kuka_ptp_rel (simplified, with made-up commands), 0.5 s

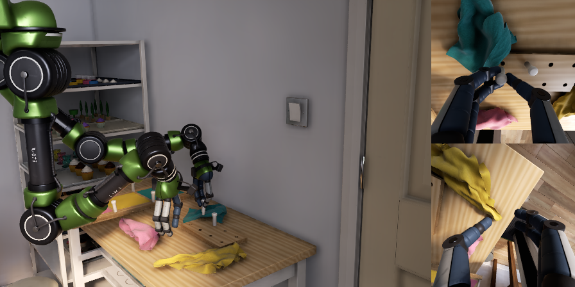R joints 43 -9 138 41 -110 126, 339 -366 923, 0 0 -100, -84 -54 0, 38, tips 0 -28 145, 12 27 146, -12 27 147. L joints -29 38 61 -144 83 -66, 609 -140 864, 0 0 -100, -9 -100 0, 1, tips 0 10 145, 12 -12 147, -12 -5 145. Torso joints 599. Base. Camera -204 -1303 1383, 59 78 -21, 80 -60 -3

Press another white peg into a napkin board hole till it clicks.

L: PTP_REL {A1 4.78, A2 -3.50, A3 12.38, A4 -2.27, A5 3.98, A6 9.66}
L: GRIP(0.0)
L: SET_index({index_x 0.0, index_y 1.5, index_z -0.3})
